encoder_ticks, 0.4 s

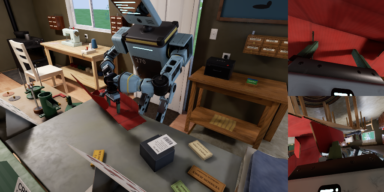R joints -2 57 -15 139 76 -25 -42, 309 -143 866, 43 83 -36, -89 46 0, 0. L joints 90 10 -83 87 66 -92 62, 467 -12 815, 1 0 -100, -24 -97 0, 109. Torso joints 425. Base. Camera 1112 695 1424, -72 -50 -48, -58 81 2
2023,2693,1879,3633,2910,1766,1572,0,3077,2158,1108,3039,2797,1006,2752,109,425,0,0,2048

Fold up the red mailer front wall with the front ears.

1911,2786,1929,3642,2963,1801,1508,0,3068,2156,1099,3027,2788,1019,2743,110,423,0,0,2048
